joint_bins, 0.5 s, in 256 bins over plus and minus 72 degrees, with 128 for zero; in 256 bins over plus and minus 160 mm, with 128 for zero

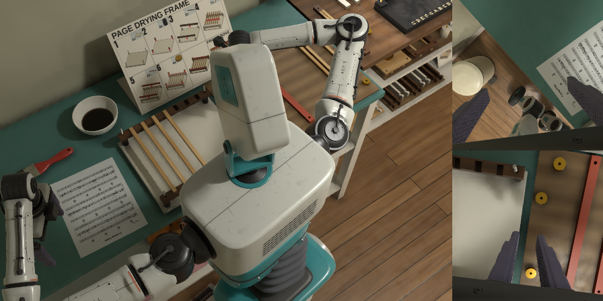R joints 114 60 -113 115 -86 79 61, 437 -276 136, 11 0 -99, -13 -99 -1, 28. L joints 92 83 -71 115 99 -108 84, 353 405 213, 0 0 -100, 77 -64 0, 128. Torso joints 342. Base. Camera -356 416 1438, 42 -35 -84, -66 -75 -2

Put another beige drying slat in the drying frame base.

129 161 130 122 118 133 92 56 128 128 128 128 128 128 128 255 128 128 128 128
